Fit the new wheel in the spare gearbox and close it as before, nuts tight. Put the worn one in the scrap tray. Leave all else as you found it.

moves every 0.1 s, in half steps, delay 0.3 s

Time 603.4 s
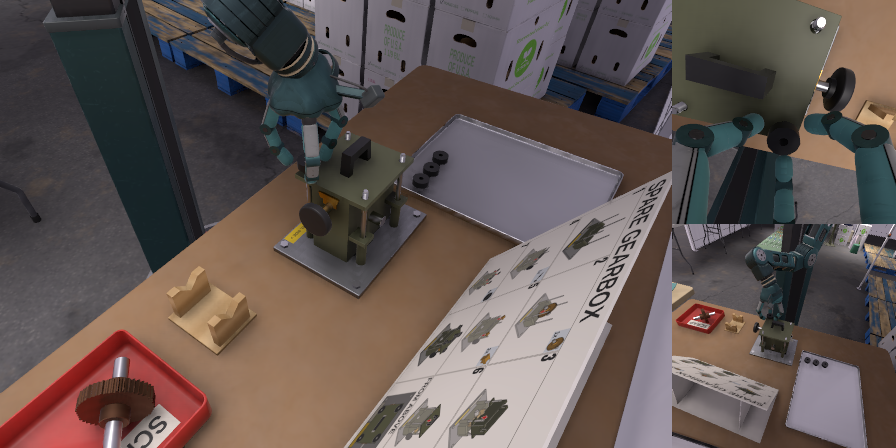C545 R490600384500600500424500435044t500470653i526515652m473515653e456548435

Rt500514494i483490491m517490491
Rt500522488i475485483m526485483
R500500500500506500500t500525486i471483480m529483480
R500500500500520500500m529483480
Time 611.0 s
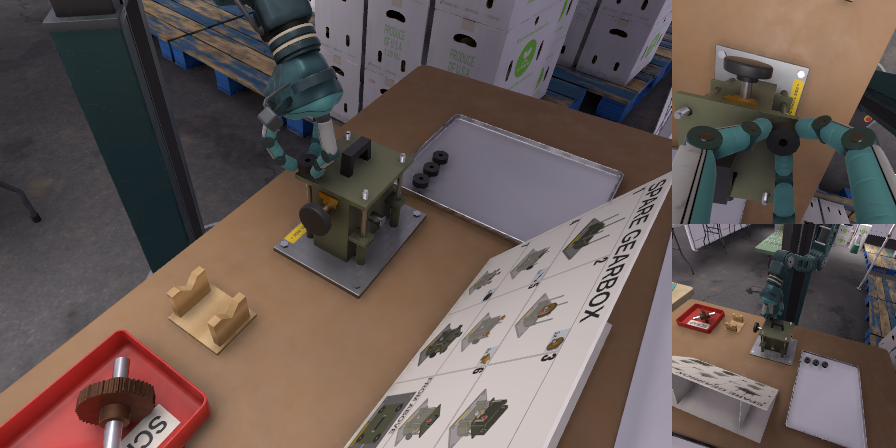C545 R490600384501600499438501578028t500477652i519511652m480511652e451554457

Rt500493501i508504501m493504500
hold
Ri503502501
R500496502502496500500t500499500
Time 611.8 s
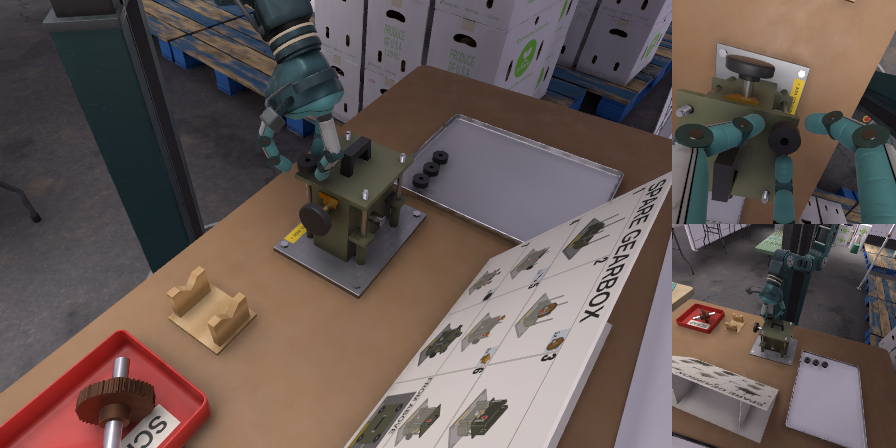C545 R490599384500600500434500575046t500469652i527516653m472516652e451554456

R498500498500410500500
R500500498500408498500
R502500498500408500500
R500500498500410500500
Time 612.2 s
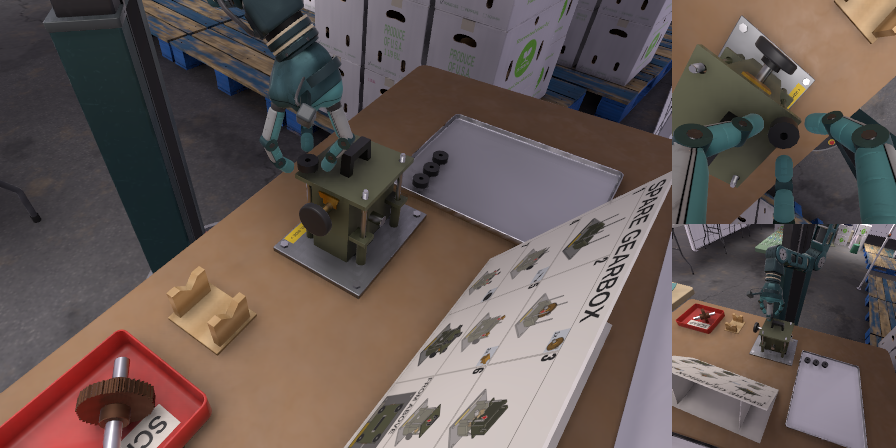C545 R490598384499600500404499528046t500469652i527516653m472516653e452553451

R500500498502410500500
R500502500502420500500
R500510500502444500500
R500514500500470500500
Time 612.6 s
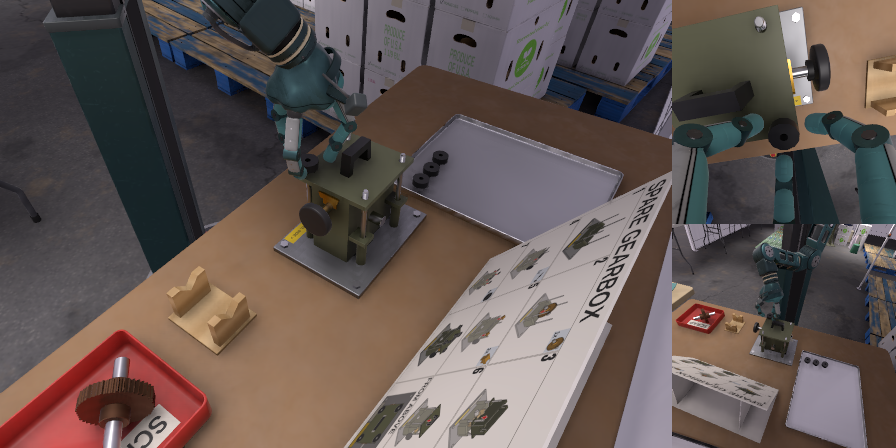C545 R490598384500600499409500459046t500469652i527516653m472516653e454550440

R500508500500488500500
hold
hold
Rt500504500i496498500m504497500
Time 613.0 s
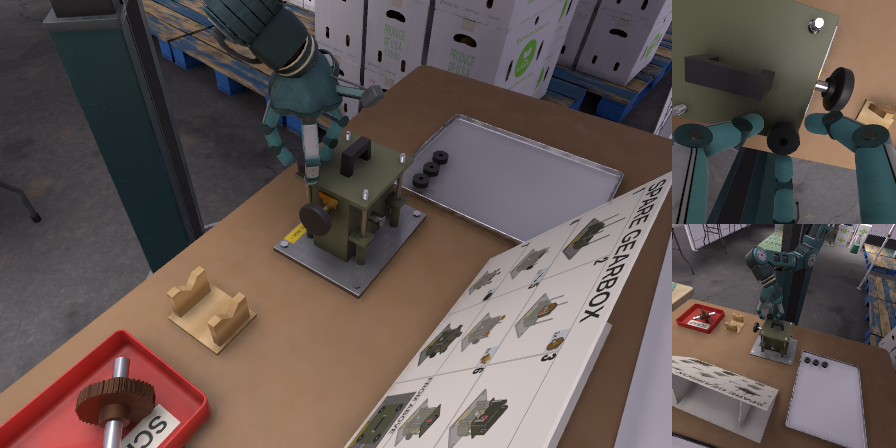C545 R490600384501600500424500435046t500469652i527516653m472516653e456548436

Rt500509500i491495500m509495500
Rt500511501i489494500m511494500
Rt500502500i496498499m504498499
Rt500510496i487492494m514492493
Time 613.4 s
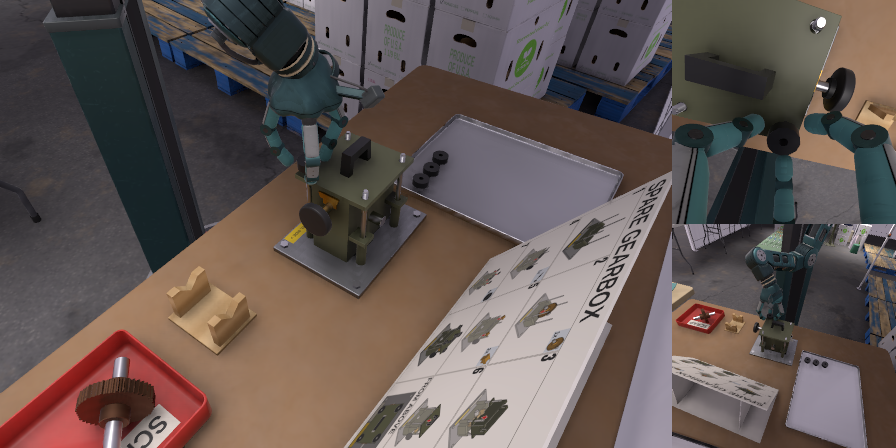C545 R490600384500600500424500435039t500473652i524514653m476514653e456548435

Rt500519490i477487486m524486485
Rt500526486i469482478m532482478
hold
R500500500500504500500i471483479
R500500502500520500500
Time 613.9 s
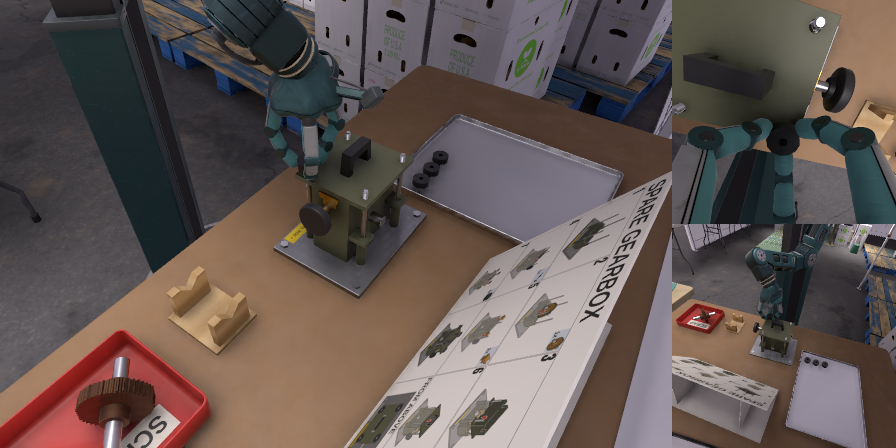C545 R490601384500600500424500435024t500479652i517510651m483510651e456548435

R502500502500538500500i471483480
R502500502500558500500
R502500502500570500500
R502500502500576500500
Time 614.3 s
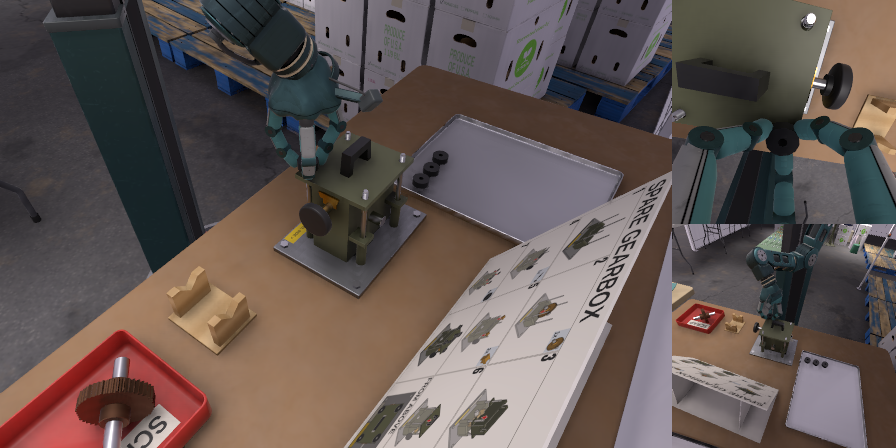C545 R490601384500600500415500448024t500479651i517510651m483510651e455549438

R502500502498578500500
R502500502498578500500
R502500500500576500500
R502500500500576500500
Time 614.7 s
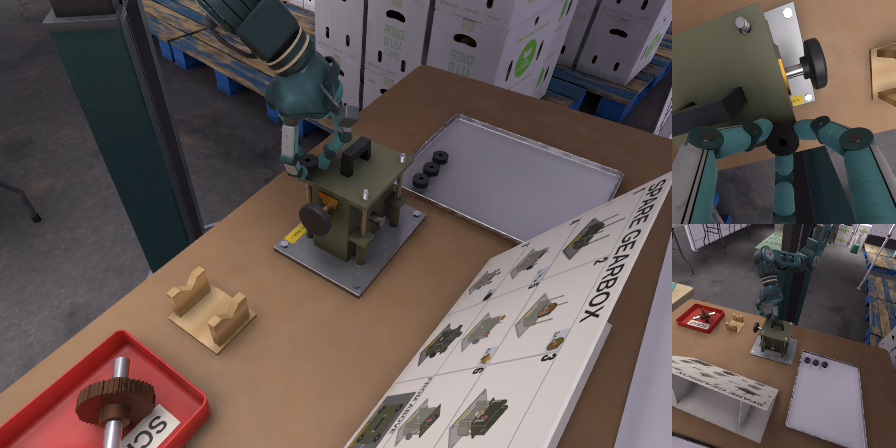C545 R490601384500600500400500501023t500479651i517510651m483510651e452552447

R502500500498578500500
R502500500498578500500
R502500500498564500500
R502500498498534500500
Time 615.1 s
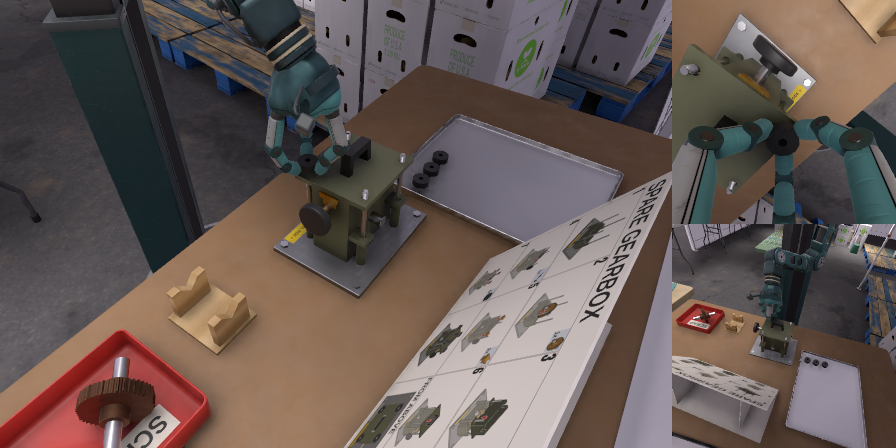C545 R490601384500600501417500556023t500479651i517510651m483510651e451554454

hold
hold
Rt500521489i475485484m525485483
Rt500509496i489493494m511493494
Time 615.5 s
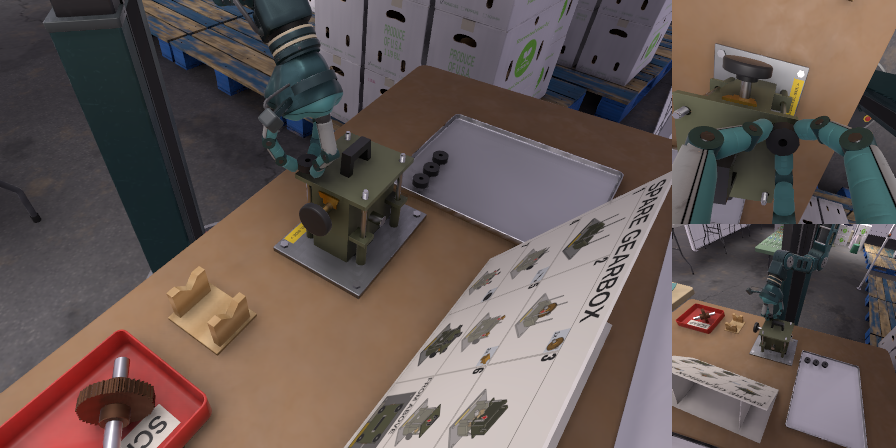C545 R490601384500600500438501578023t500479651i517510651m483510651e451554457

R502498498500500500500t500499500i500500501m500500501
Rt500499500i501500500m499500500
Rt500498500i501501500m499501500
Rt500498500i501501499m499501499
Rt500496500i504502499m497502499
Rt500494500i507504500m493504500
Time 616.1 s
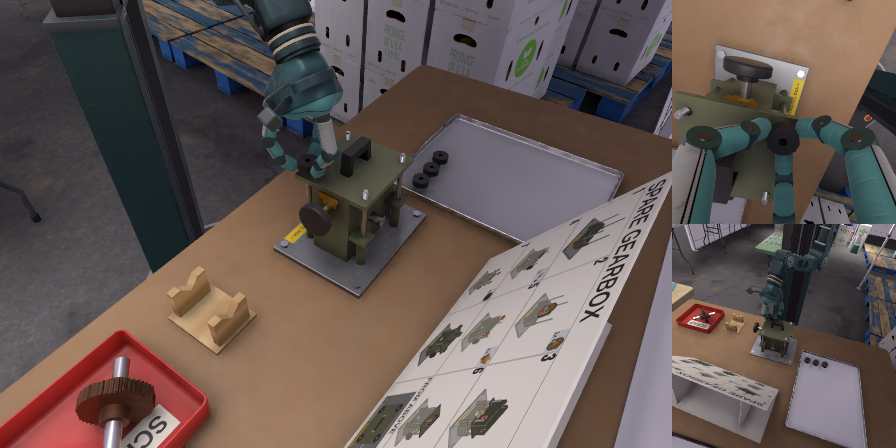C545 R490600384501600500438501578029t500477652i519511652m480511652e451554457

Rt500494500i507504500m492505500
Ri505503501m495503501
Rt500498501
R500494502500490500500
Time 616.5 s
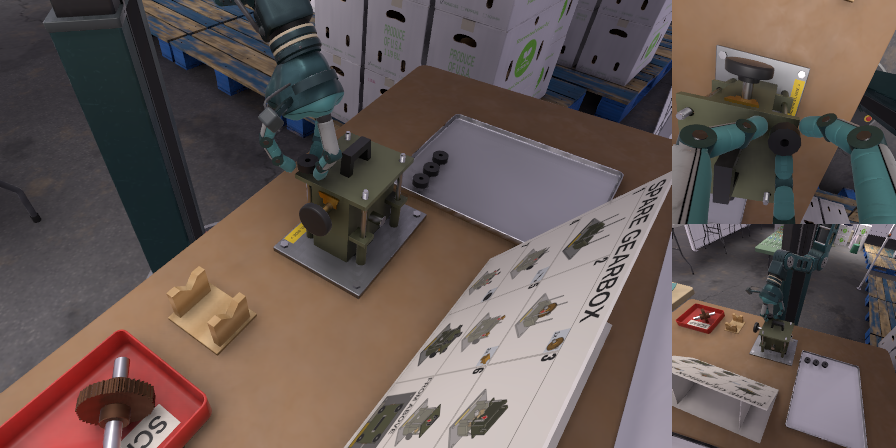C545 R490600384500600500438501578041t500471652i525514652m475515652e451554457

R500484502500476500500
R500486500500452502500
R498494500500426502500
R500498500502412500500
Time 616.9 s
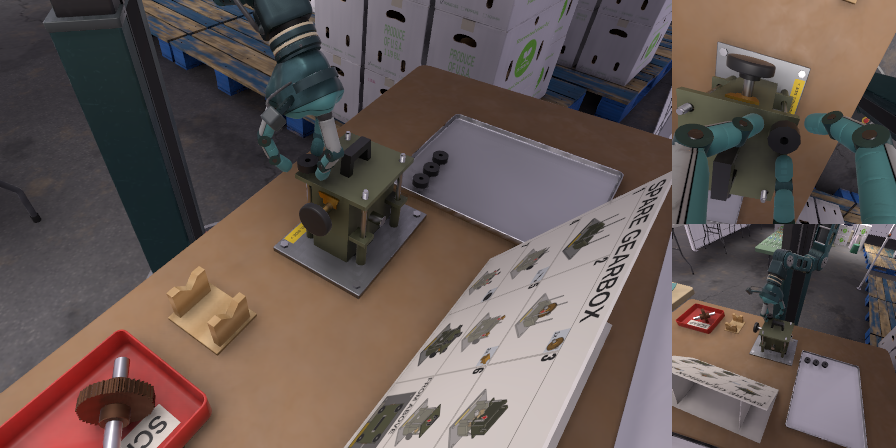C545 R490599384500600500431501573046t500469653i527516652m472516653e451554456

R500498498502410500500
R500500498500408500500
R500500498500410500500
R500500500500410500500
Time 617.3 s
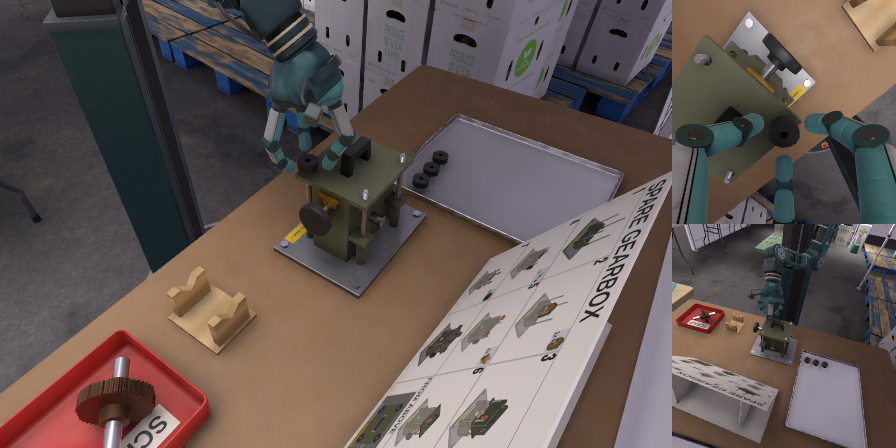C545 R490598385499600500402499519046t500469653i527516652m472516653e452553449

R500502500502410500500
R500508498502430500500
R500514498502458500500
R500512500500480500500
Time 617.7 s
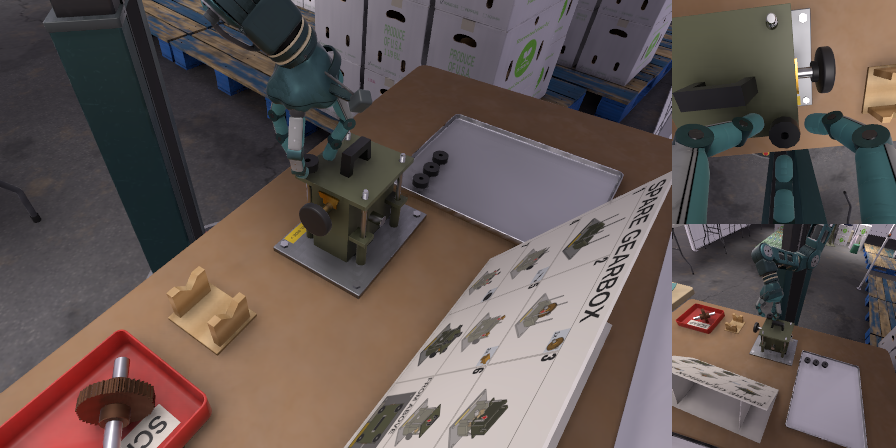C545 R490598385500600499413500451046t500469653i527516652m472516653e455550439

hold
hold
Rt500502500i499499500m502499500
Rt500508500i494497500m506496500
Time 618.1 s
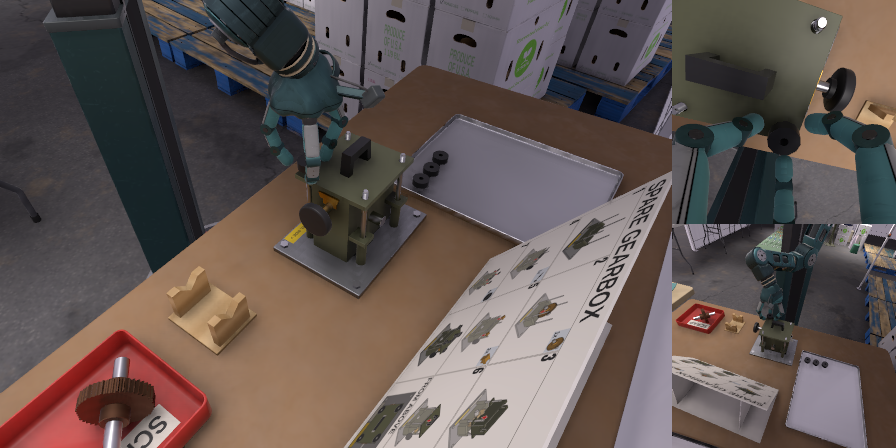C545 R490600384500600500424500435046t500469653i527516652m472516653e456548436

Rt500512500i490494500m510494500
Rt500506500i490494500m510494500
Rt500506500i496498500m505497500
Rt500504498i497498498m503498498
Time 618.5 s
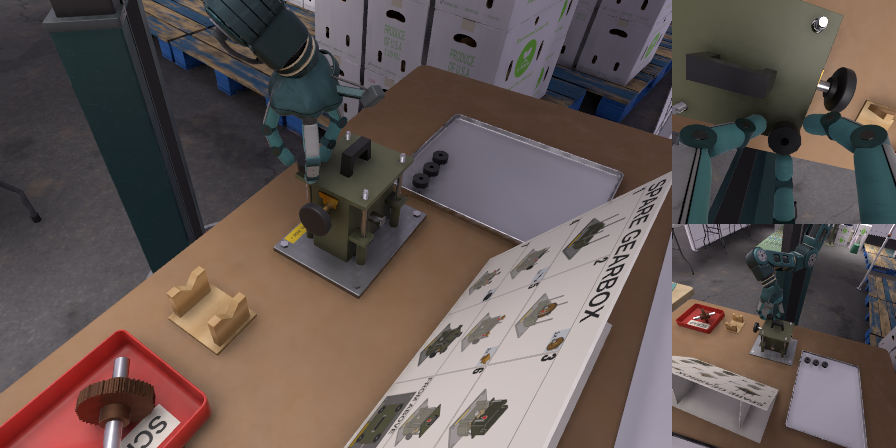C545 R490600384500600500424500435034t500476653i523513652m477513653e456548436

Rt500515493i484491491m515491491
Rt500519490i477487486m522487486
Rt500519491
R498500500500512500500i478487487m522487487
R498500502500530500500t500519491
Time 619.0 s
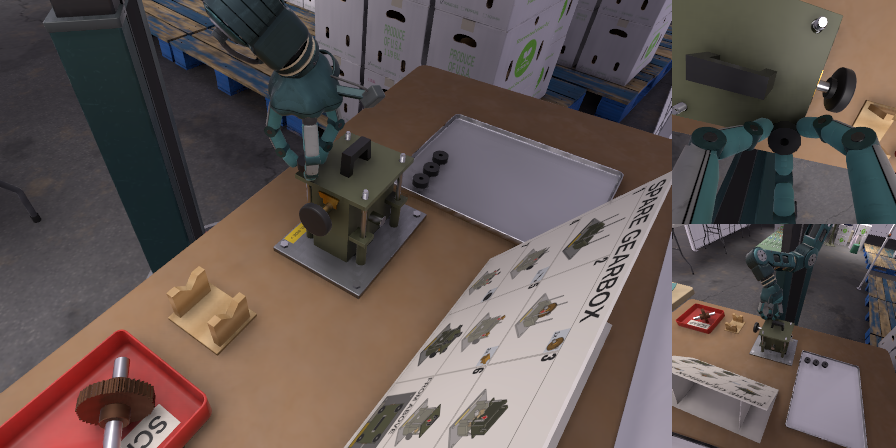C545 R490601384500600500424500435025t500480652i519511652m482510652e456548436

R498500500500550500500
R500500500500566500500t500521489i475485485m524486485
R500500500500574500500t500524487i473484482m527484482
R500500500500576500500i473484482
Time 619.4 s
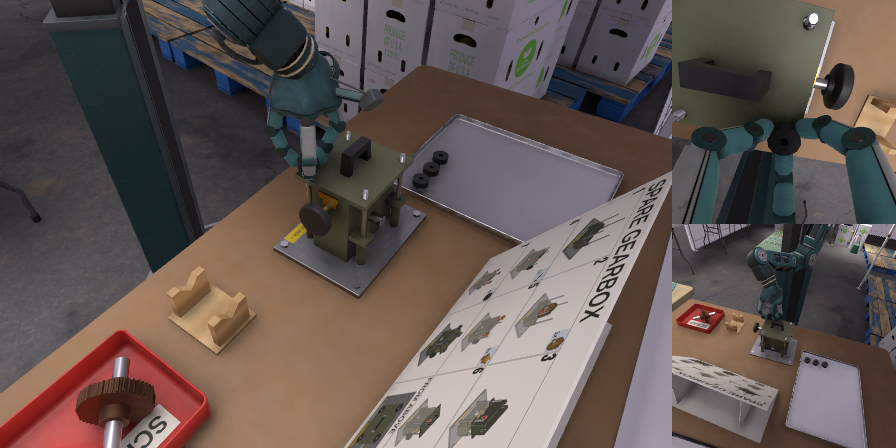C545 R490601384500600500415500448024t500480652i519511652m482510652e455550439

R500500500498576500500t500522489i476485485m524486485
R500500500498576500500t500519491i479487488m521488488
R500500500500576500500t500522489i476485485m524486485
R500500500500576500500t500519490i479487487m521487487
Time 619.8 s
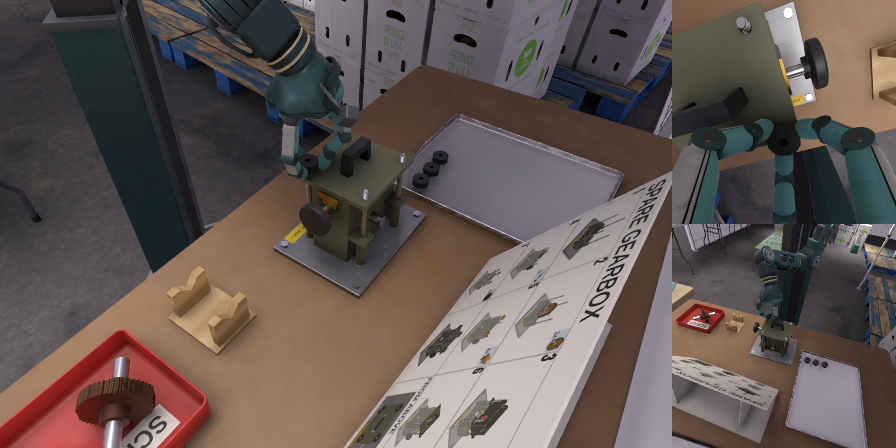C545 R490601384500600501400500502024t500480652i518510651m483510652e452553448

R500500500500576500500t500520489i478486486m522487486
R500500500498574500500t500523488i475484484m525485484
R500500500498550500500t500525486i472483481m528483481
R500500500500520500500t500526485i471482479m529482479
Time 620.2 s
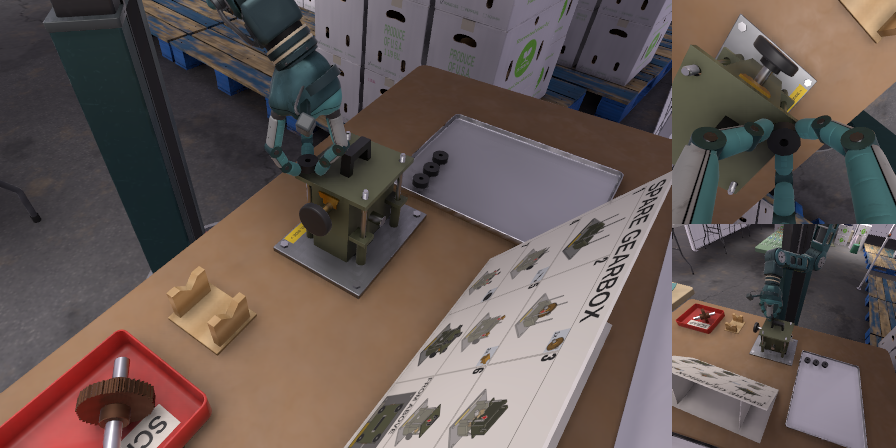C545 R490601384500600500418500557024t500480652i518510651m482510652e451554455

Rt500522488i475485484m524485484
Rt500519491i480487488m520487488
Rt500516492i482489490m518489490
Rt500507497i492495496m508495496
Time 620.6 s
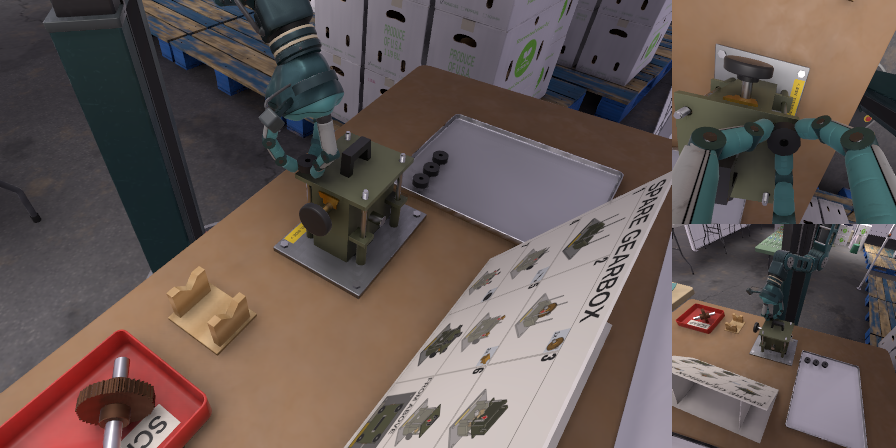C545 R490601384500600500438500579024t500480652i518510651m483510651e451554457

Rt500499500i499500500m501500500
Ri501500500m499500500
Rt500499500i501501500m499501500
Rt500498500i501501500m499501500
Rt500495500i503502500m497502500
Rt500491500i508505500m492504500
Rt500493500i507504500
Ri504502500m495503500
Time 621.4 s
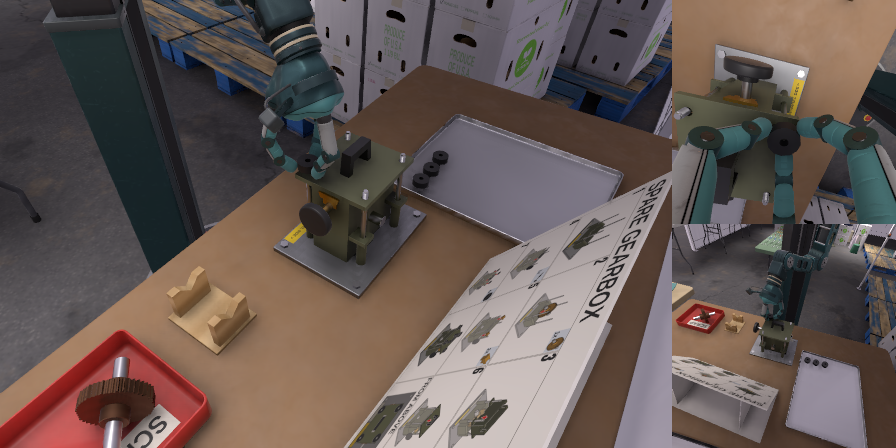C545 R490601384500600500438500578030t500477652i521512652m480512652e451554457

R500498500
R500492500500490500500
R500484500500476500500
R500486500500452500500
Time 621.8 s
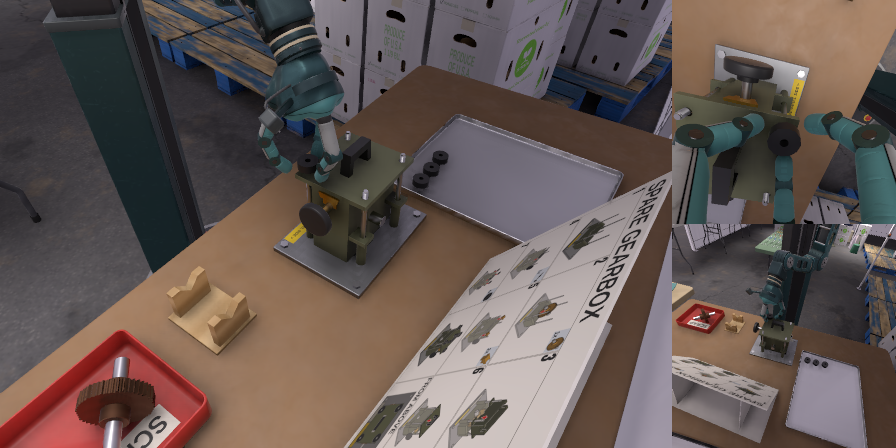C545 R490601384500600500438500578046t500469652i527516652m473516652e451554457

R500494500500426500500
R500498500500412500500
R500500498500408500500
R500500498500410500500
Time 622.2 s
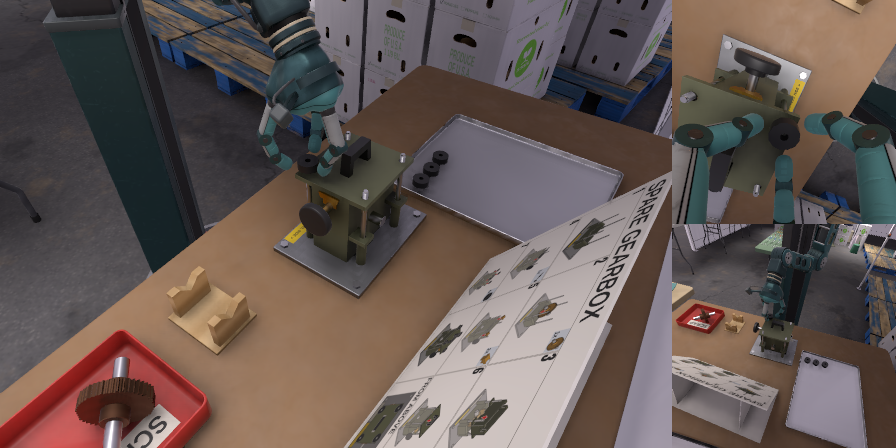C545 R490598384500600500419500558046t500469652i527516652m473516652e451554454

R498500498500410500500
R500500498500408500500
R500500498502410500500
R500506500502432500500
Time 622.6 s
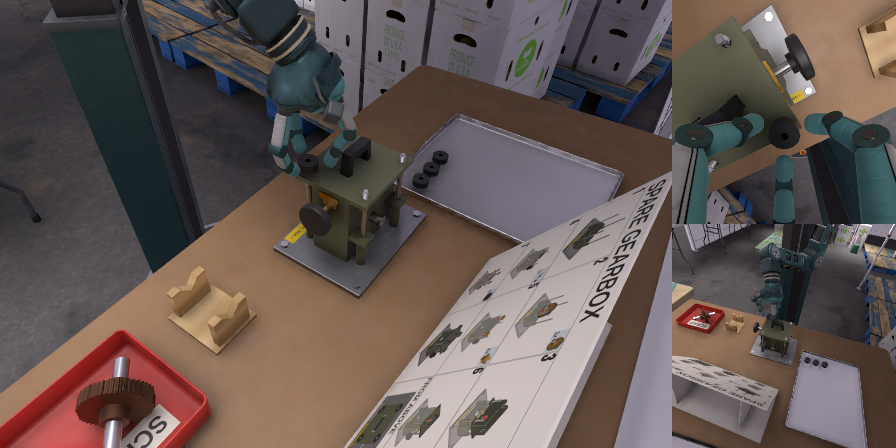C545 R490598384500600499400500493046t500469652i527516652m473516652e453552444

R502514500500458500500
R500512500500480502500
hold
R500500500500500500500
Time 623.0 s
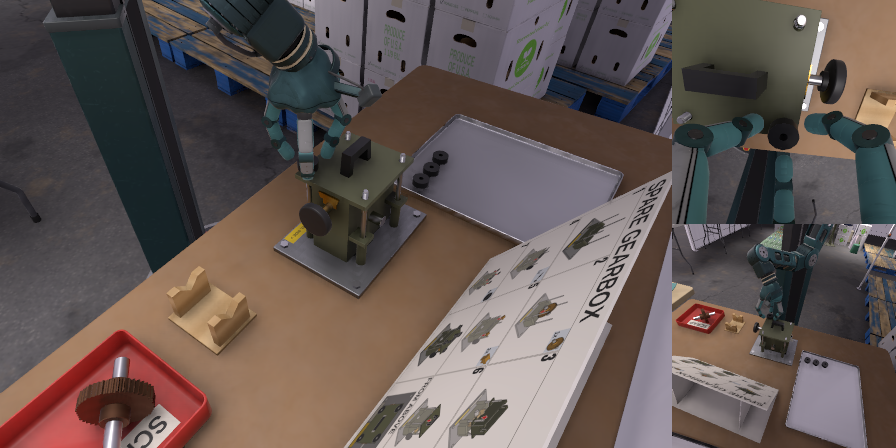C545 R490599384501600500421500439046t500469652i527516652m473516652e456549436

hold
Rt500502500m501499500
Rt500507500i495497500m506497500
Rt500512500i490495500m510494500
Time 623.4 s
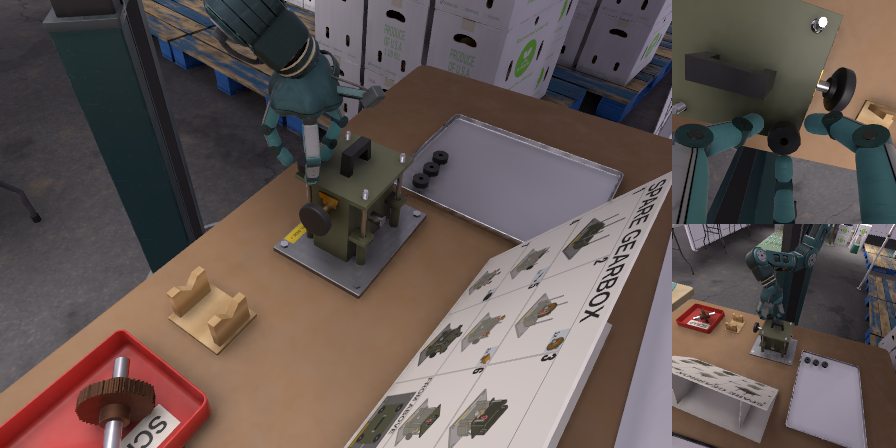C545 R490600384500600500424500435046t500469652i527516652m473516652e456548436

Ri490494500m510494500
Rt500505500i496498500m504498500
hold
Rt500510496i490494495m511494495
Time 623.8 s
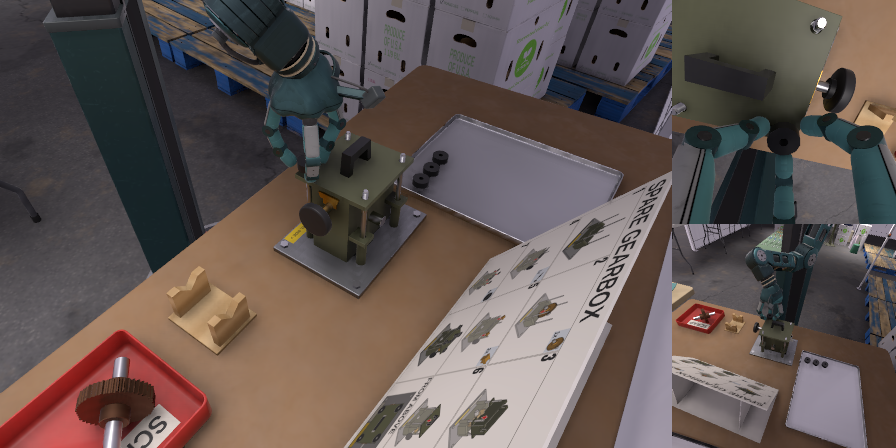C545 R490600384500600500424500435028t500478653i520512652m480511653e456548435

Rt500519490i478487487m523487486
Rt500527484i468482478m532481477
R500500500500512500500
R500500500500530500500
R498500502500550500500
R498500502500566500500
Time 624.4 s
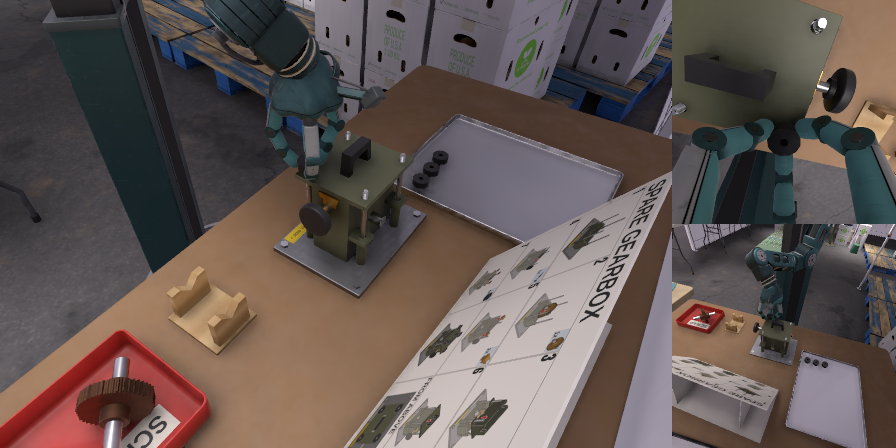C545 R490601384500600500423500436024t500480652i518510651m482510652e456549436

R498500502500574500500
R498500502500576500500
R498500502500576500500
R498500500498578500500
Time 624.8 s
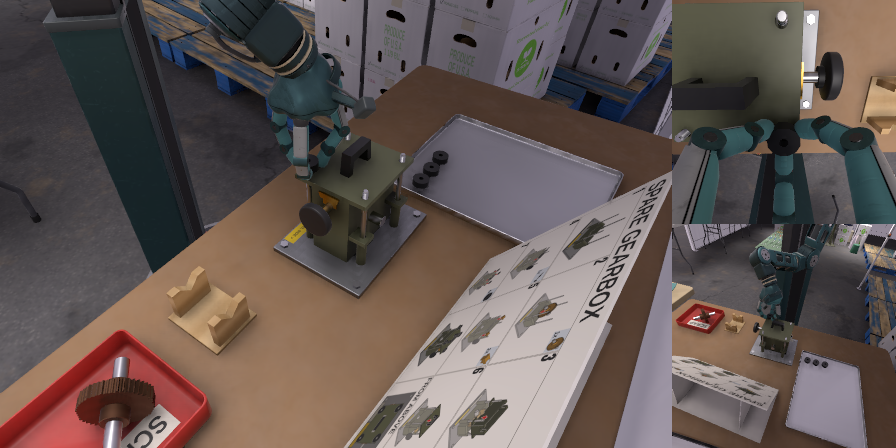C545 R490601384500600500404500472024t500480652i518510651m482510652e453551443

R498500500498578500500
R498500502500576500500
R500502502500576500500
R500500500498574500500
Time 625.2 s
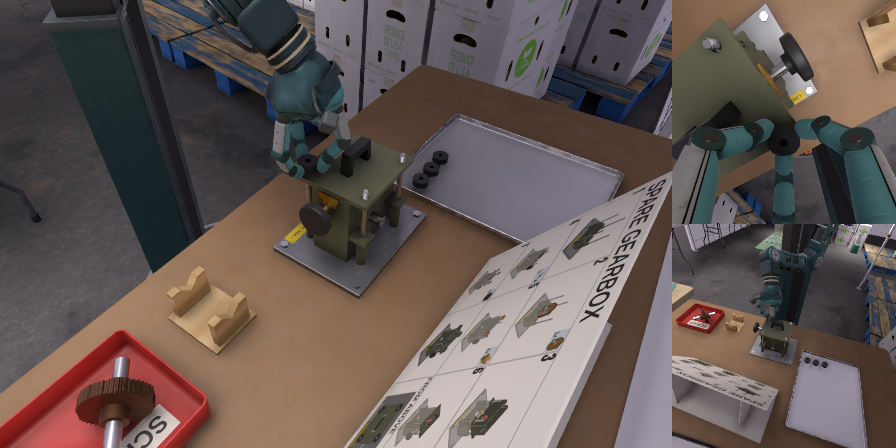C545 R490601384500600500405500530024t500480652i518510651m482510652e451553452

R500500500498550500500
hold
R500500500500504500500
hold
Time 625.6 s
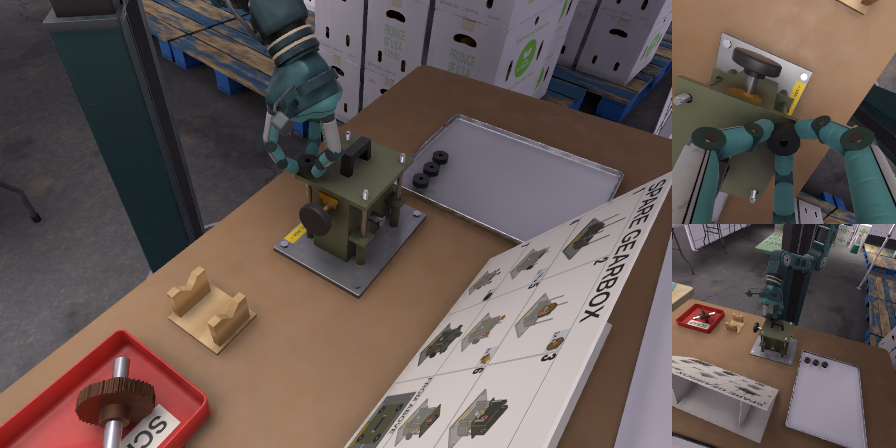C545 R490601384500600500435500576024t500480652i518510651m482510652e451554457

hold
Rt500522488i475485483m526484482
Rt500510496i489493495m512493495
Rt500499500i500500501m500500501
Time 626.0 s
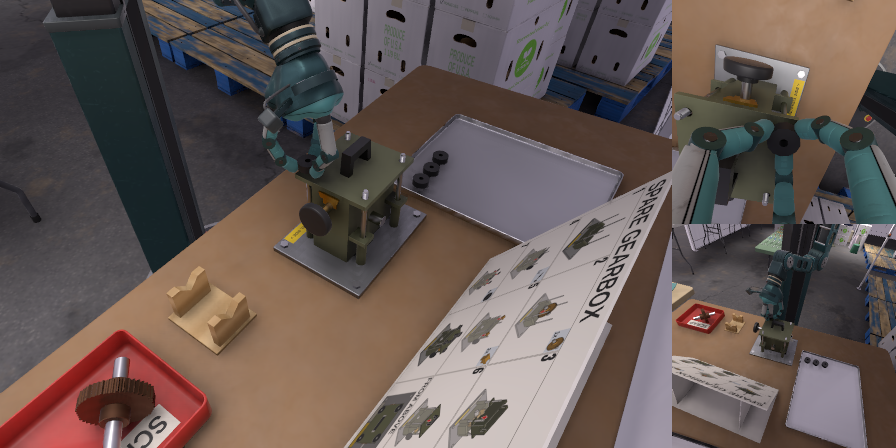C545 R490601384501600500438501578024t500480652i518510651m482510652e451554457

Rt500499500i501500500m499500500
Rt500499499i501501499m499501499
Rt500499499i501501499m499501499
Rt500496500i503502500m497502500
Rt500491500i508505500m492504500
hold
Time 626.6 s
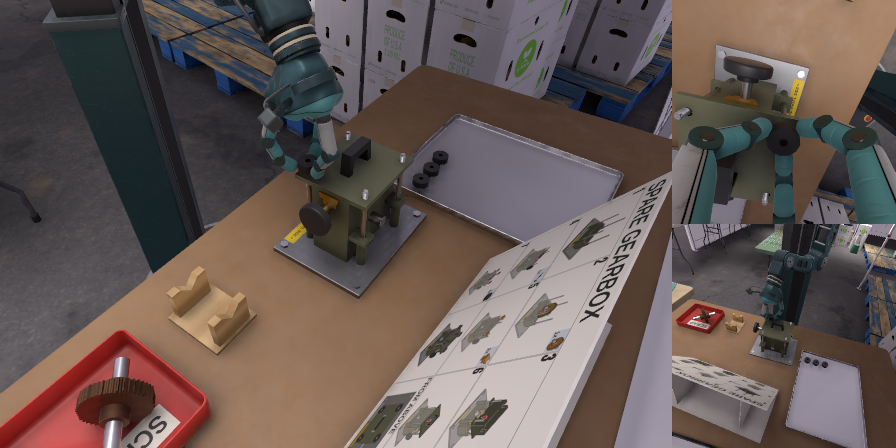C545 R490601384500600500438500578029t500478652i520512652m480512652e451554457

Rt500495500i504503500m496503500
Ri501501501
R500492500500490500500
R500484500500478500500
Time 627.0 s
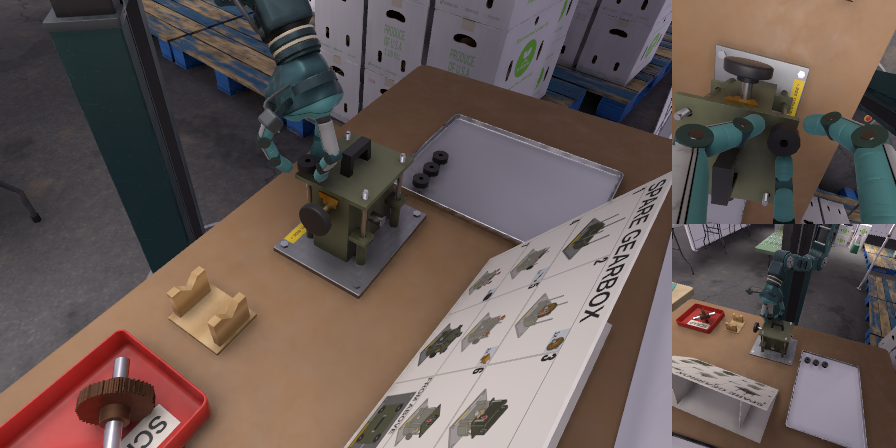C545 R490601384500600500438501578046t500469652i527516652m473516652e451554457

R498486500500452500500
R498494500500426502500
R500498498500412500500
R500500498500408500500
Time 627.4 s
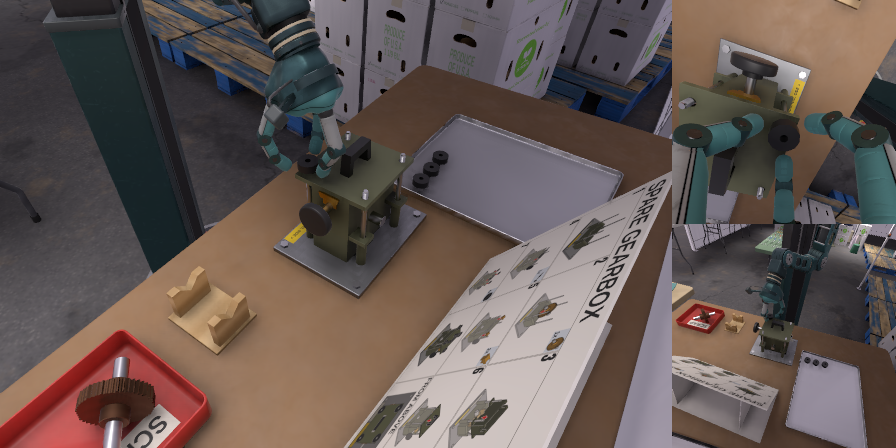C545 R490599384500600500423500564046t500469652i527516653m473516652e451554455

R500500498500408500500
R500500498500410500500
R500500500502410500500
R500500500502412500500
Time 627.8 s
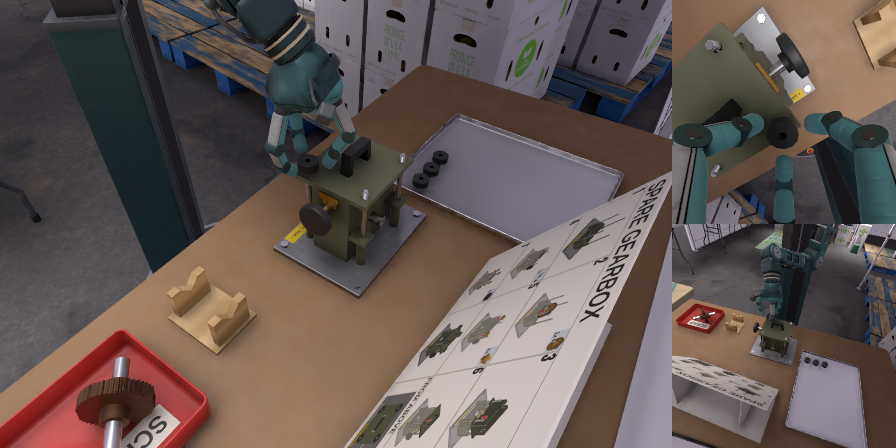C545 R490598384500600499400500501046t500469652i527516653m473516652e452552447

R502506498500430500500
R502514500500456500500
R500512502502480500500
hold
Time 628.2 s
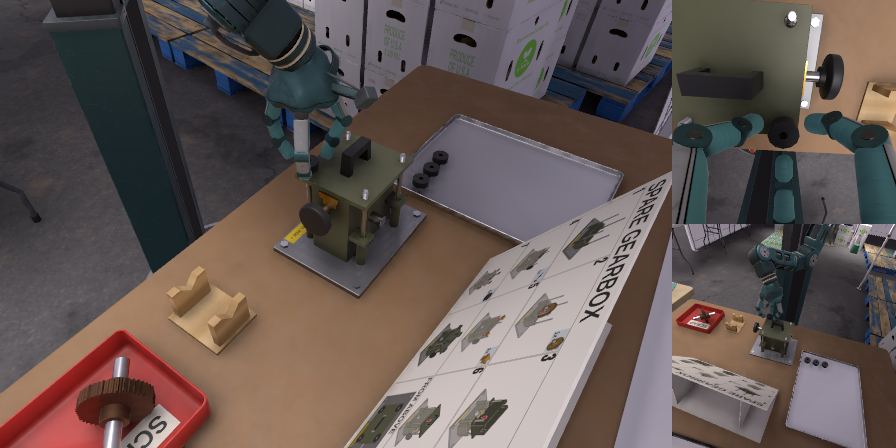C545 R490599384500600499418500442046t500469652i527516653m473516652e455549437

R500500500500500502500
hold
Rt500501500i498499500m501500500
Rt500506500i493496500m506497500
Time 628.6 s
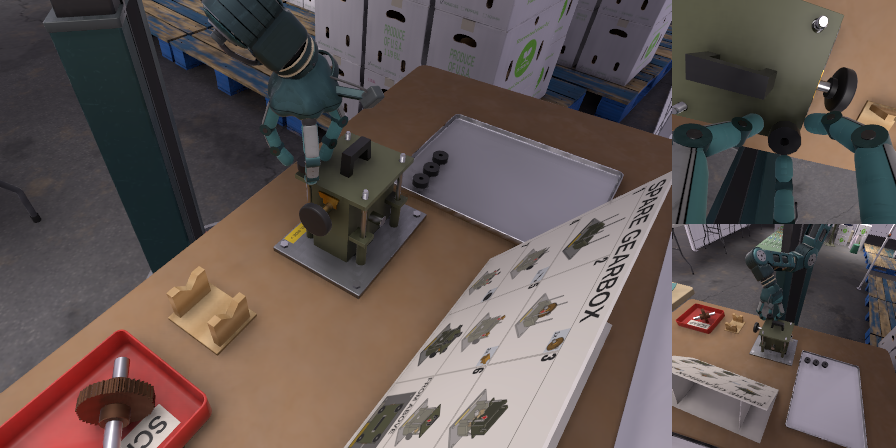C545 R490601384500600500424500435046t500469652i527516653m473516652e456548435

Rt500511500i489494500m510494500
Rt500511500m510494500
Rt500504500m504498500
Rt500501499i495497498m502499499
Rt500511495i483490491m514492492
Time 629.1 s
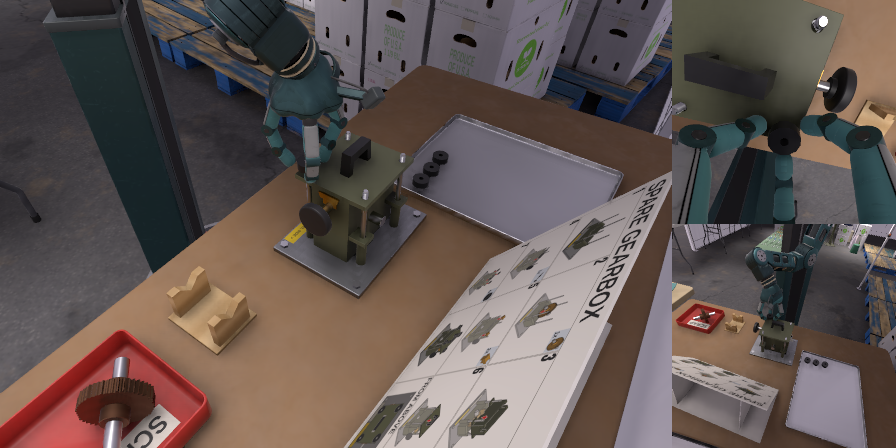C545 R490601384500600500424500435031t500477652i520512653m479512652e456548435

Rt500519491i475485484m523487486
hold
R500500502500512500500
R500500502500528500500
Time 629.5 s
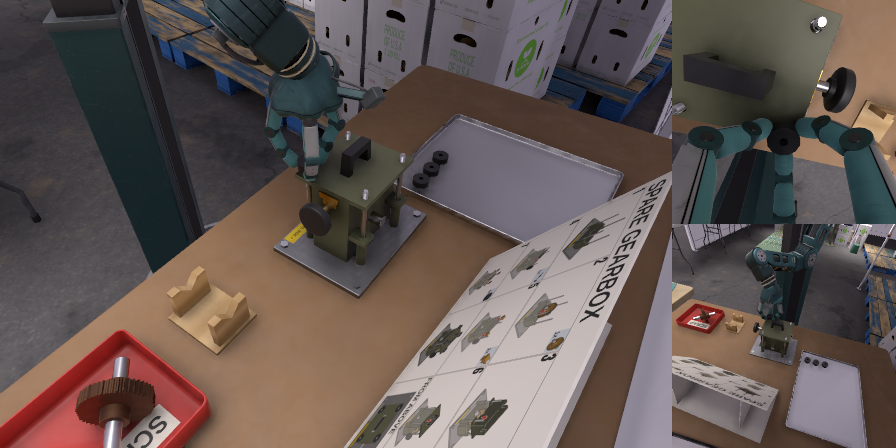C545 R490601384500600500424500435025t500479652i518510653m482510652e456548435

R500500502500548500500
R500500502500566500500t500520490i474484483m524486485
R500500502498576500500t500522488i471483480m527484482
R500500502498578500500t500525486i468481477m530483479
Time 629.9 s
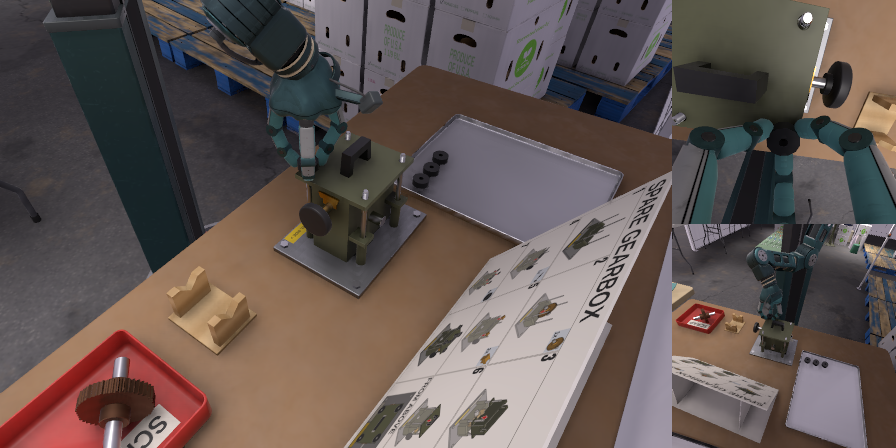C545 R490601384500600500412500452024t500479652i518510652m482510651e455550438

R500500502500578498500
R500500500500578498500m529483480
R500500500498576500500i469481477
R500500500498576502500
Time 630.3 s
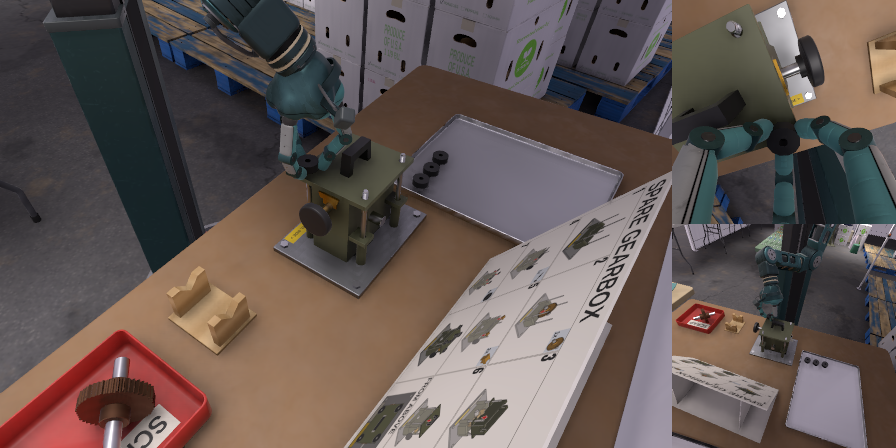C545 R490601384500600500400500508024t500480652i518510652m483510651e452553448

R500500500500578500500t500521489i474484482m524486484
R500500500500574500500t500520490i475485484m523486486
R500498498498550500500t500523488i472483481m526484483
Ri472483481
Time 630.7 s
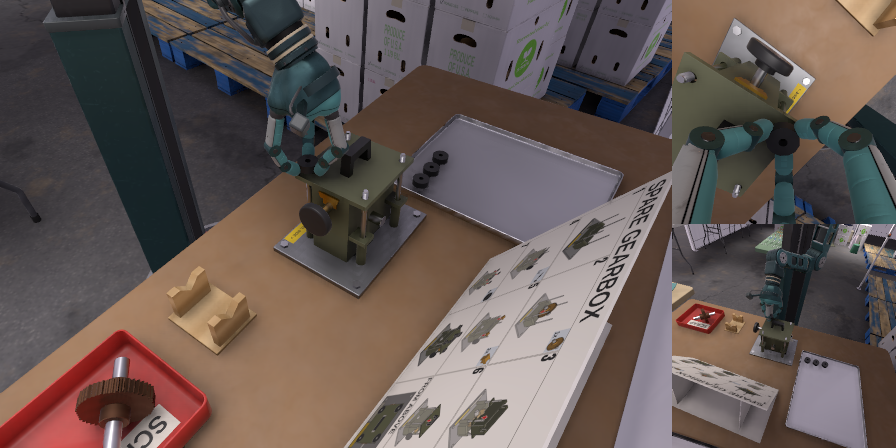C545 R490601384500600501422500563024t500479652i517510652m483510651e451554455

Rt500518491i478486486m521487488
R500500498500500500500t500520489i475484483m524486485
Rt500523488i472483480m526484482
Rt500520489i474484483m524485484
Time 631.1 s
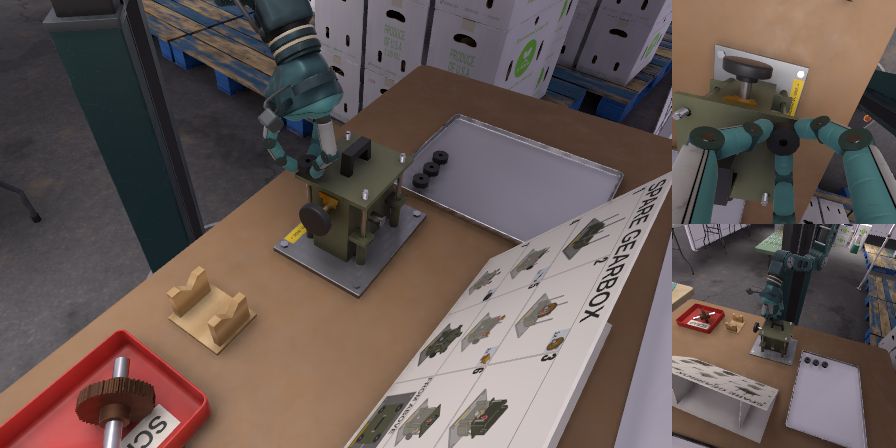C545 R490601384500600500438500578024t500479652i518510652m482510652e451554457

Rt500509496i489493494m511493495
Rt500499500i501500500m500500501
Rt500499500m499501500
Rt500498500i501501500m499501500
Rt500498500i501501500m499501499
R500500500t500496500i504502500m497502500
Rt500493501i508504500m493504500
Rm492504500
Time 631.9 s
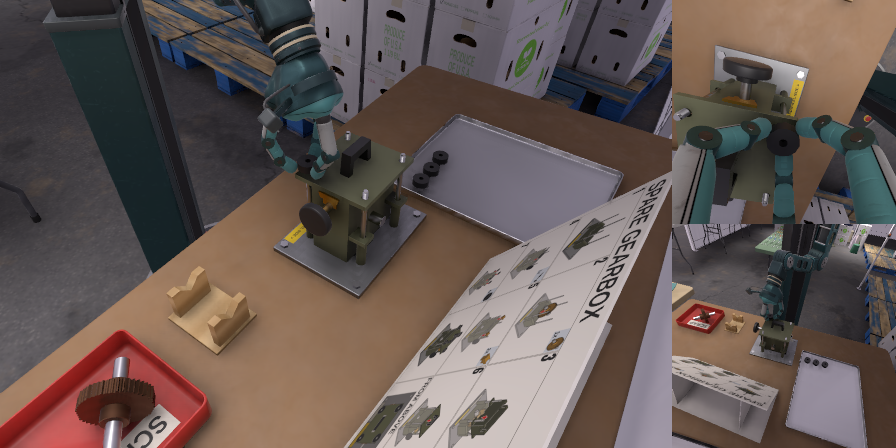C545 R490601384500600500438500578030t500477652i520511653m480512652e451554457

Rt500496500m495503500
Rt500498500m498501500
hold
Rt500499500
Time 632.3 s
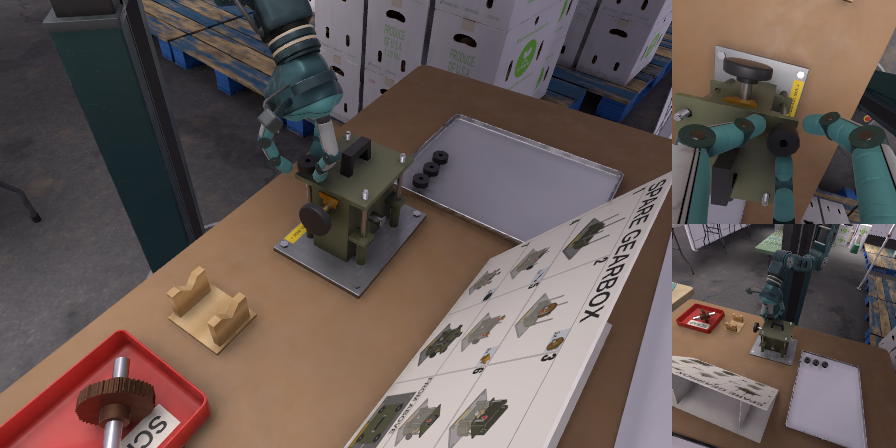C545 R490601384500600500438500578045t500470653i527515653m473516652e451554457

R500494500500490500500
R500486500500476500500
R500486500500452500500
R498494500500426500500
R500500498500412500500
